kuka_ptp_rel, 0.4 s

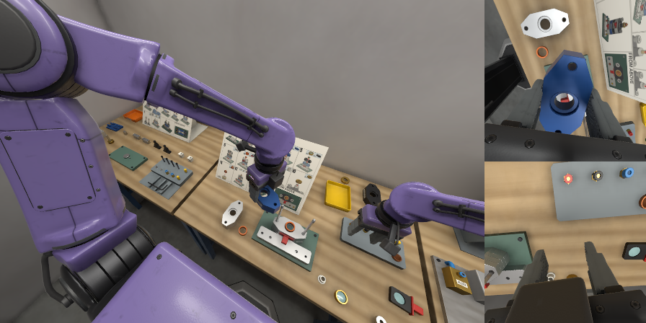R joints 143 28 25 115 -36 -58 53, 455 -201 129, -1 0 -100, 11 -99 -1, 52. L joints 162 18 34 124 -14 -65 -48, 382 115 231, 0 2 -100, 90 -43 -1, 56. Torso joints 786. Base. Camera 120 39 651, 59 33 -73, 49 -87 0

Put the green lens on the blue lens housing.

R: PTP_REL {A1 -15.96, A2 0.85, A3 3.77, A4 -23.54, A5 2.69, A6 -5.58, A7 -13.97}
L: PTP_REL {A1 -2.66, A2 -15.12, A3 3.91, A4 -10.96, A5 11.03, A6 1.18, A7 17.45}
L: GRIP(44.2)
